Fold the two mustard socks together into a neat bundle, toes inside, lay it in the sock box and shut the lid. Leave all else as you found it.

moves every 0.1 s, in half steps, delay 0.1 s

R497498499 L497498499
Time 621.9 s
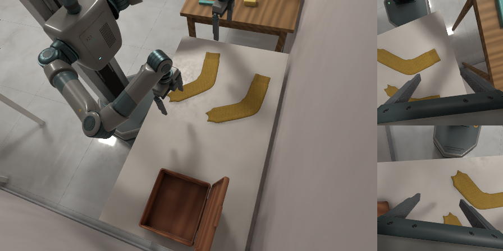C565 R456731386500600500551500586128e390697345 L518718477500600500551500586128e488686548

B503499500
B511498500
L499498498 B521496500
B531493500
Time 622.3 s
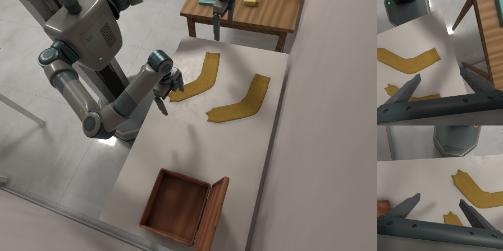C565 R457730385500600500551500586128e391697344 L518718476500600500551500586128e490686547

B539491500
B545490500
B548490500
B549490500
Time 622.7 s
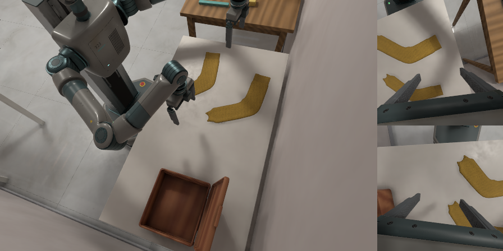C565 R470731373500600500551500586128e403697333 L531718464500600500551500586128e502686535

B547490500
B542491500
B536492500
B527494500
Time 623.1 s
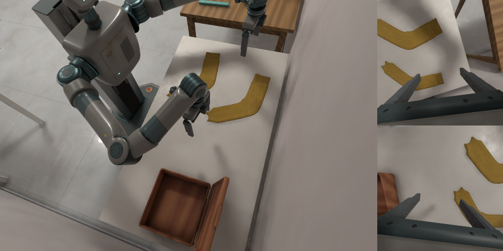C565 R487731358499600500551500586128e419697319 L548718448500600500551500586128e517686521

B517496500
B507499500
hold
hold
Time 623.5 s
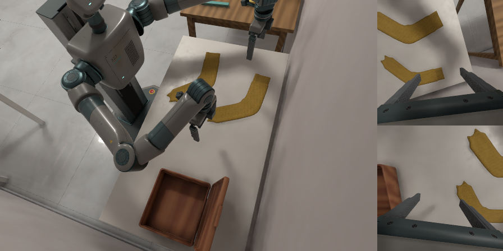C565 R491731353500600500551500586128e425697313 L553718444500600500551500586128e523686516

hold
hold
hold
hold
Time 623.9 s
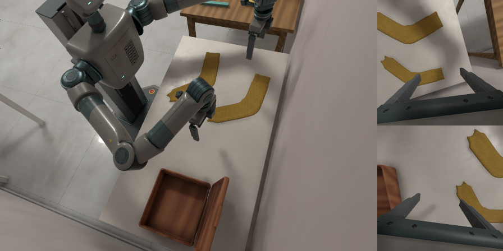C565 R491731354500600500551500586128e425697313 L553718444500600500551500586128e523686516

hold
R501506511500508500460e504492503 L500510496500500500460e500494496
R507516519500516500460e504482504 L506524490500498500460e499492498
R512524530500524500460e508476507 L511538486500496500460e500492496
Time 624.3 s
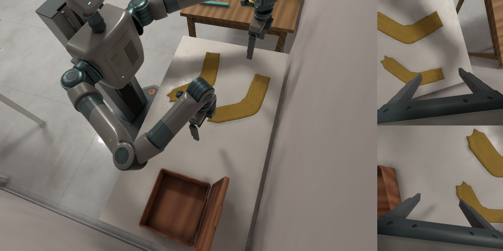C565 R491731355500600500553500585111e425697313 L553719444500600500551500586105e523686516

R516530537500530500460e512476510 L513544480500496500460e499492494
R517538543500534500464e516478514 L514552478500496500500e500494491
R519542548501538497500e520478517 L514558475499496498500e502498486
R520544550501540497500e521474521 L516564474499494498500e503506483
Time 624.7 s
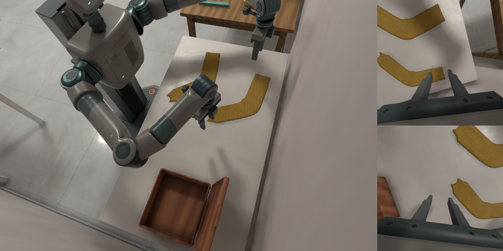C565 R494737361499600500567501574051e427692315 L555727441499600500549500587050e523684515

R521544552501544497500e525484523 L518566473
R521544552502544499500e528498526 L518568473499494498500
R523544551502544499500 L518568473
R520544550500544500500 L518570473499494498500
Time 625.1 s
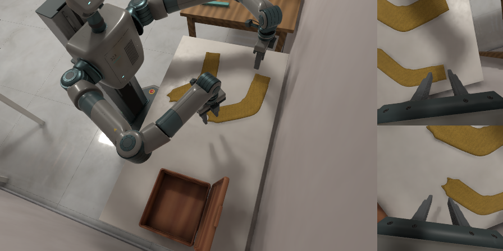C565 R498745370500600500584500555051e430689318 L559739436500600500546500589050e524686513

R520542550500542500500 L515566472
R518540549499538498500 L515560472499494498500
R516536546501534497500 L514552475
R515532539501530497500 L514546478500496500500
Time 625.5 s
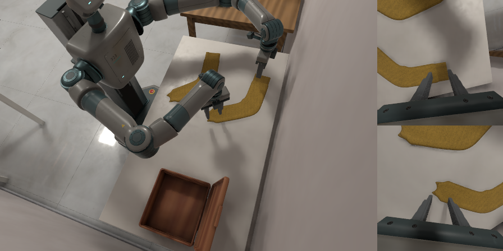C565 R502753378500600500594501533051e436692324 L562751432500600500543500590050e525692508

R511526530502526499500 L511536481
R505516520500516500500 L505524488500498500500
R503508510
R499500503
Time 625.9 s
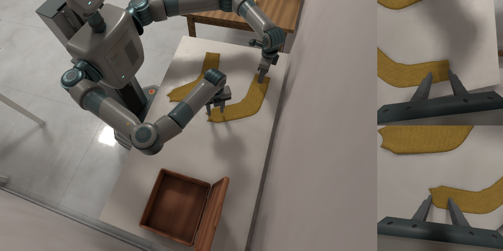C565 R504757383500600500598500520051e440695328 L564757429499600500542500591050e525696504

hold
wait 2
L497496499
R496496500 L496494500
hold
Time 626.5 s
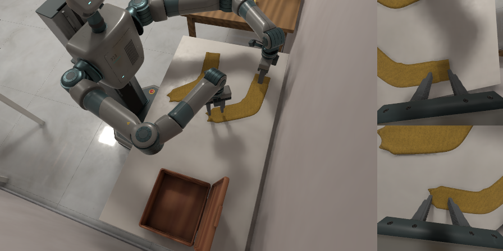C565 R504757384500600500598500520051e440695328 L564757429500600500542500591050e525696504

hold
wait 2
R499504498 L497502499
R498510496 L497508499
R498516496 L496514497
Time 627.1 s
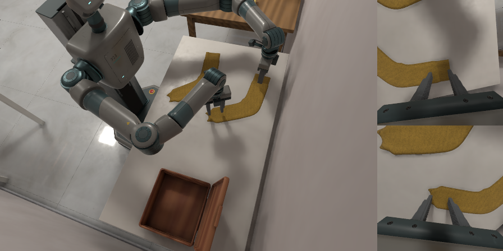C565 R504757384500600500598500520051e440695328 L564757429500600500542500591050e525696505

R498518496 L497518499
R496520497 L497520499
R497520499 L497522499
R497520499 L497520499
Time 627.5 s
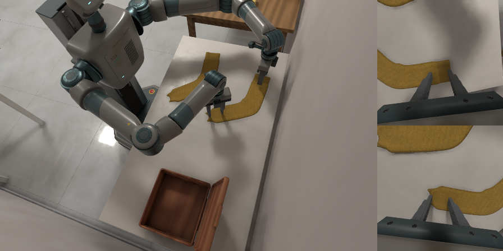C565 R504760383500600500598500520051e440697328 L564759429500600500542500591050e525697504

R497516499 L497516499
R497510499
hold
hold
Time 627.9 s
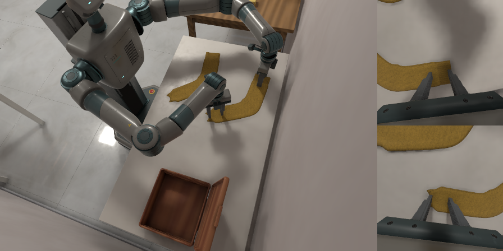C565 R504763383500600500598500520051e440699328 L564763429500600500542500591050e525699504

hold
R500500500 L498500501
R497502499 L498502501
R497502499 L498504501
R497502499
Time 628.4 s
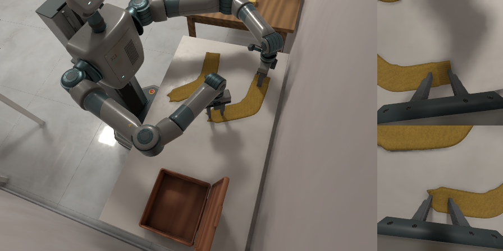C565 R504764383500600500598500520051e440699328 L564764429500600500542500591050e525699505

R497502499
hold
hold
R503502501500500500490 L495502494500500500490
R507502501500500500490 L493502490500500500490
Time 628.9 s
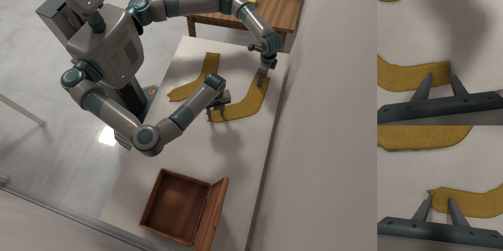C565 R504764383500600500598500520051e439699327 L564764429500600500542500591050e525700505

R507502501500500500490 L493502490500500500497
R502502499500500500497
R500502500
hold
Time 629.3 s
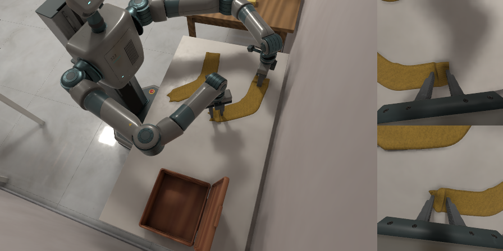C565 R505764383500600500598500520038e440699328 L564764428500600500542500591037e525700504

hold
hold
L496502497500500500504
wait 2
L497502499500500500495
hold
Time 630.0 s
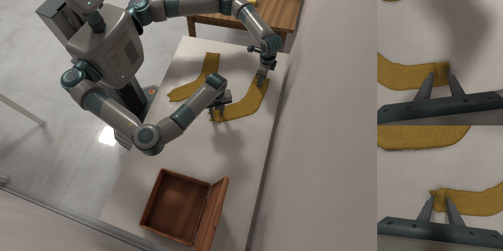C565 R505764383500600500598500520038e440699328 L564764428500600500542500591041e525700503

hold
R504502500500500500490 L496502496500500500490
R509502500 L493502490
R507502501500500500497 L493502490500500500497
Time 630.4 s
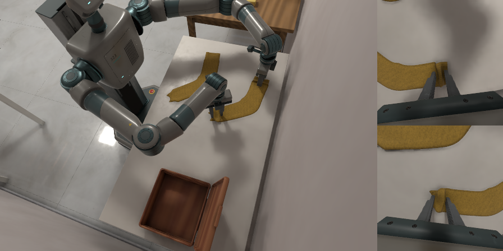C565 R505764383500600500598500520035e440699328 L564764427500600500542500591027e525700503

L495502494500500500490
R500502500
L497502499500500500509
hold
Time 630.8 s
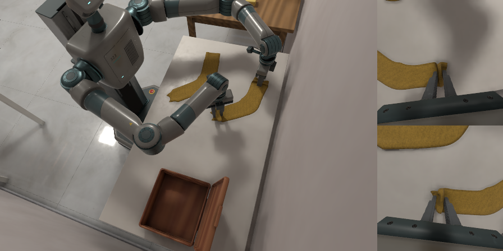C565 R507764383500600500598500520025e441699329 L563764426500600500542500591017e525700502

hold
R498502501500500500504
hold
hold
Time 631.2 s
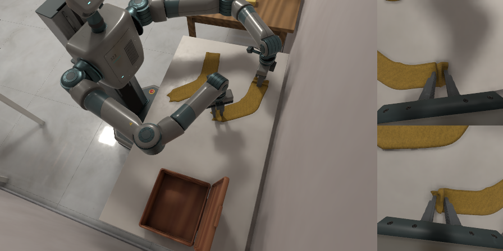C565 R507764383500600500598500520028e441699329 L563764426500600500542500591026e525700502

R497502499500500500496
R500502500500500500490 L497502499500500500490
R505502502500500500490 L495502494500500500490
R511502504500500500493 L491502487500500500490
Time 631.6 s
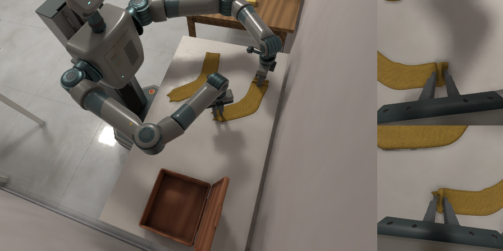C565 R507764383500600500598500519019e441699329 L563764426500600500542500591026e525700502

R510502502 L491502487500500500497
hold
hold
hold
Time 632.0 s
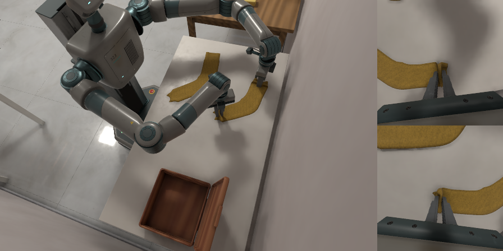C565 R508764384500600500598500519012e442699330 L562764425500600500542500591014e525700501

hold
R498502501500500500505
hold
hold
R498502501500500500496
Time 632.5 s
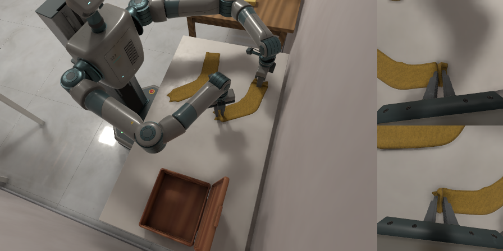C565 R509764384500600500598500519017e442699331 L562764424500600500542500591014e525700501

hold
hold
hold
R503502501500500500494 L496502496500500500493
R507502501500500500494 L494502492500500500493
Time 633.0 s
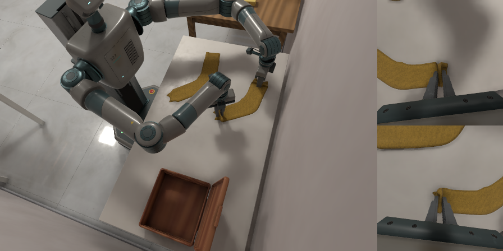C565 R509764384500600500598500519013e442699331 L562764424500600500542500591014e525700501

L494502492
L495502494
hold
hold
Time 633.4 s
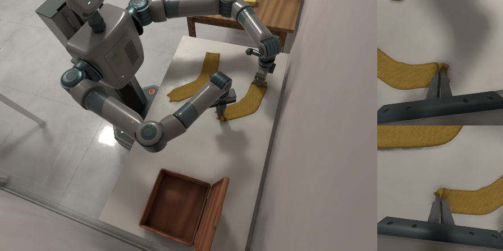C565 R510764384500600500598500519005e443699331 L562764423500600500542500591005e525700500

hold
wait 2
R497492504 L496488500e500490500
R496480506 L495472503
R496466511 L489458505
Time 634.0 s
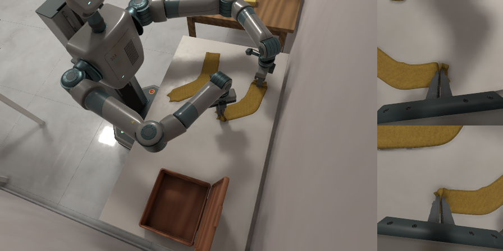C565 R510764384500600500598500519005e443699331 L561763423500600500542500591005e525700500

R493456512 L486448507
R488454512 L479446508
R486454512 L478446511
R482454513 L475448512
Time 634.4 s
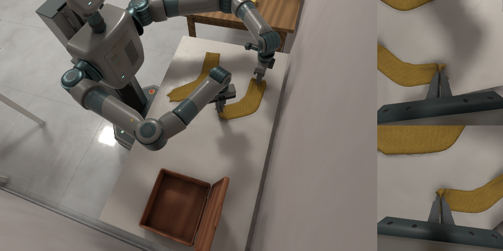C565 R509757386500600500598500519005e443696332 L559755425500600500542500591005e525696502

R480454514 L470452517500498500500
R477456516501498502500 L466456521500496500500
R473456518501496502500 L461458526500494500500
R468458520500494500500 L457458530500494500500
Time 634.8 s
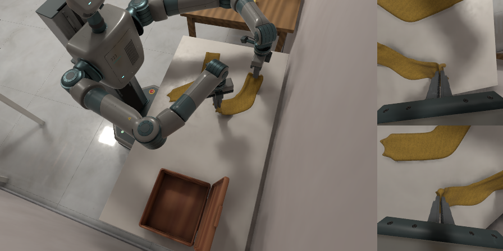C565 R506750389500600500598500520005e443691332 L555748427501600500541500591005e525692506

R464460522500494500500 L452460535501492502500e495478536
R461460524500492500500 L447462537501492502500e494482546
R457462526500492500500 L443466544500492500500
R452466528501492502500 L438474546500492500500
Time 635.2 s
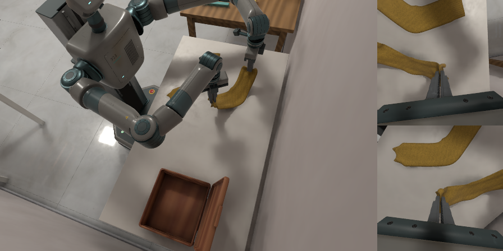C565 R500743392500600500597500524005e442687331 L547741433501600500537500593005e524689513

R450472529501492502500 L438478546501492502500
R449478527500492500500 L439484544501492502500
R448486526500492500500 L438490542501492502500
R448492526500492500500 L440494541501494502500
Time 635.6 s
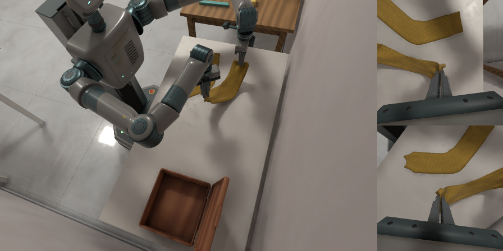C565 R492738397500600500596500528005e441684331 L537738441501600500532500595004e522688522

R451496527501492502500 L441496538501494502500
R452498528501494502500 L443498537501494502500
R452500528501494502500 L443500535500492500500e489498537
R453502528500494500500 L443500535e489496532
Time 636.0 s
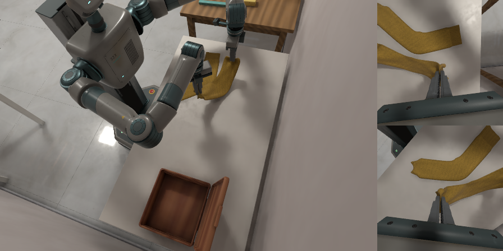C565 R484738402500600500595500532005e440683330 L527738447501600500528500596004e520688529

R454502525500494500500 L445500534501494502500
R456500524500494500500 L449498532501494502500
R457500521 L452500530501494502500
R461502519501496502500 L455502527501494502500
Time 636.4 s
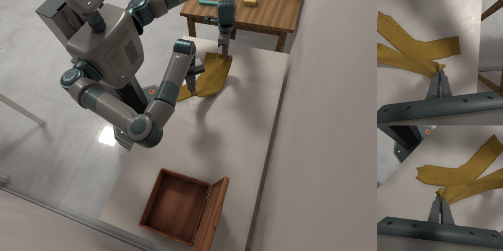C565 R476738406501600500593500536005e440683330 L518738453501600500525500597004e518687535

R464502518501496502500 L459502525
R468504516501496502500 L461502521500496500500
R471504514500496500500 L467502519500496500500
R480502510 L478500513
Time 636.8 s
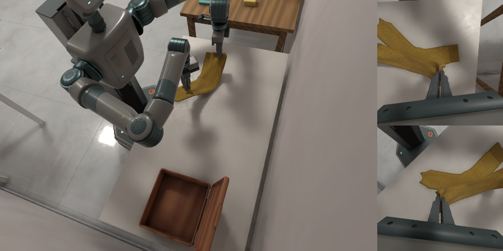C565 R471739409500600500593500538005e441683331 L511739457501600500522500598004e517688539

hold
hold
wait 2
R496498500
hold
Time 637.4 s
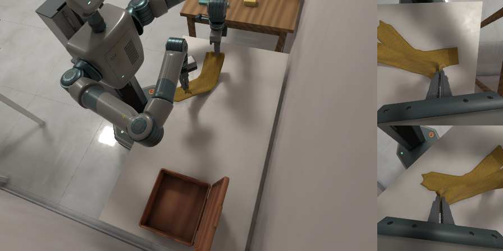C565 R469739410500600500592500538005e441683331 L510739458500600500521500598004e516688541

hold
hold
R497500499 L496500500
R495504503 L495504503
R491510504 L494510505
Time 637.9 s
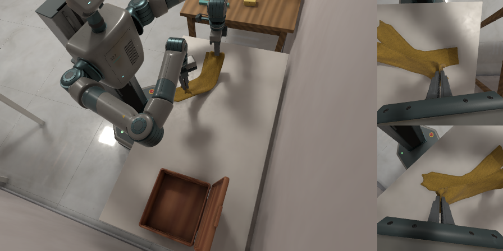C565 R469739410500600500592500539005e441683331 L510739458500600500521500598004e516688541

R488516508e503508501 L491516509
R485520510e503510501 L488520512
R483524511e504512503 L487524515
R479528512 L486528516
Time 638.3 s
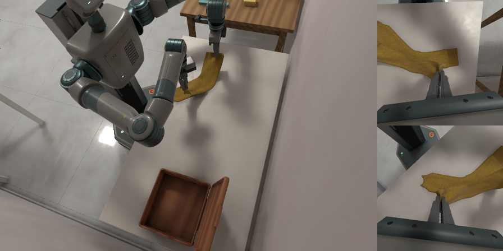C565 R468742411500600500592500539005e442684331 L509742460500600500521500598004e515689542

R478530515 L482528518
R478532515 L480530519
R479534512 L480532519
R479536512 L481534516
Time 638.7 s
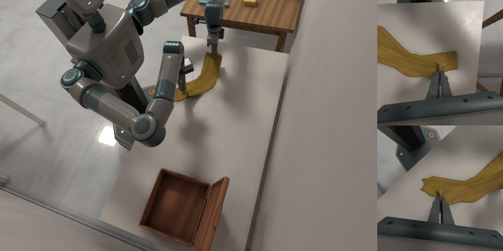C565 R465747413500600500592500539005e443687332 L506747463500600500521500598004e514692546

R483536511 L482536513
R484536512 L484538512
R487536511 L487536511
R489536510 L488534508e495510513
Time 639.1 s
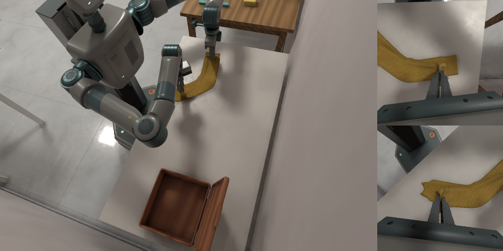C565 R462754415500600500592500538005e444691333 L503753465500600500521500598004e513695549

R490534507 L492532506
R491532504 L491528504
R493528504 L493526504
R494524501 L494520501
